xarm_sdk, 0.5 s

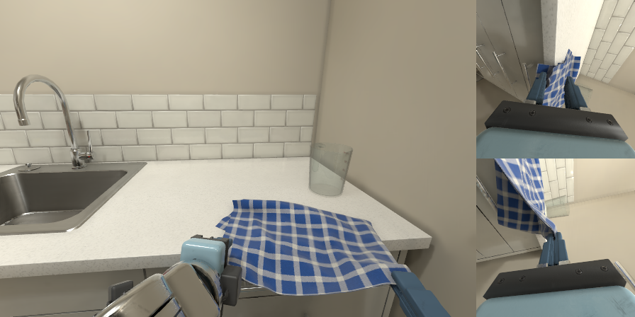R 229 292 952, 21 97 9, -2 -8 100, 3. L -23 380 939, 24 86 -45, 13 44 89, 37. Camera -21 94 1201, 9 95 -29, 100 -9 0
right.set_servo_cartesian([229.4, 291.9, 951.8, 85.1, 0.0, 167.9])
right.set_gripper_position(24)
left.set_servo_cartesian([-22.7, 380.3, 938.7, 116.9, -0.1, 164.1])
left.set_gripper_position(338)

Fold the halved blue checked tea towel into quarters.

right.set_servo_cartesian([229.2, 291.7, 951.9, 85.1, 0.0, 167.9])
right.set_gripper_position(0)
left.set_servo_cartesian([-20.1, 383.0, 933.4, 116.9, -0.1, 164.1])
left.set_gripper_position(124)
